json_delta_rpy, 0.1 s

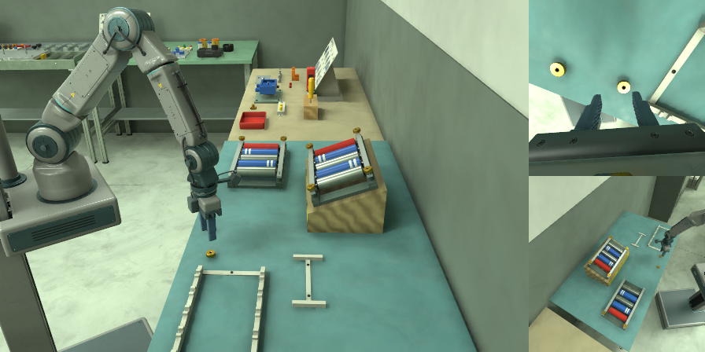R 356 -311 926, 0 0 -100, -6 -100 0, 45. Base. Camera -36 -1312 1637, 44 77 -46, 86 -51 -3

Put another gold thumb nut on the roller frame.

{"arm": {"position": {"x": -0.8, "y": -2.5, "z": -8.7}, "rotation": {"roll": 0.2, "pitch": 0.1, "yaw": 1.9}}}
